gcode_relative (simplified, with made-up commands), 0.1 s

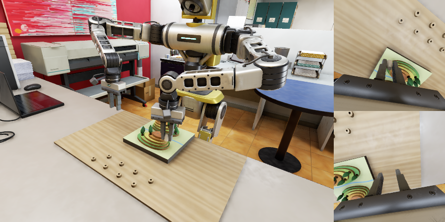R 376 -211 141, 0 0 -100, 1 -100 0, 35. L 410 104 118, 0 0 -100, 30 -96 0, 17. Base. Camera 894 417 496, -76 -50 -43, -56 82 4

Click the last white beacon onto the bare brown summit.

T2 G91 G1 X-10.6 Y-13.3 Z0.5 A0.0 B0.0 C0.0 S8.6
